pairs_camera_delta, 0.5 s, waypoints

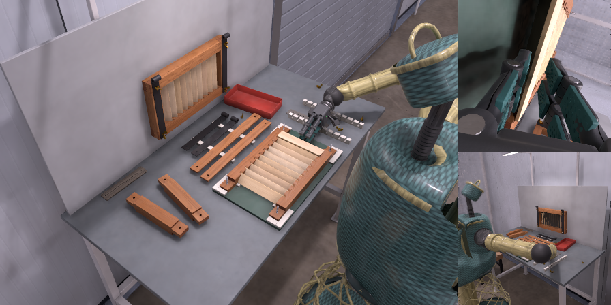R 318 -71 1635, -58 74 -34, -19 -53 -83, 21. Base. Camera 1127, 0 -72 -69

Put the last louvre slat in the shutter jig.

position x=-15 y=+14 z=-13 rotation rx=+0.6 ry=-0.2 rz=+0.2 grip=-9 | base forward=+0 left=+0 turn_left=-0.1
